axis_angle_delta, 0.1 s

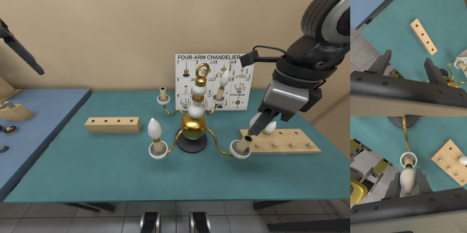R 309 -204 255, 0 0 -100, 78 -62 0, 33. L 365 353 356, 20 8 -98, 64 -77 7, 76. Base. Head 0 46. Camera 121 0 477, 70 0 -72, 0 -100 0

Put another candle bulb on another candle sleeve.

right position: -0.1 -0.2 -0.4; rotation: 0.01 0.99 -0.14 0.3; gripper: 0.0
left position: 0.0 0.0 0.0
base: 0.0 0.0 0.0
head: 0.1 -0.2
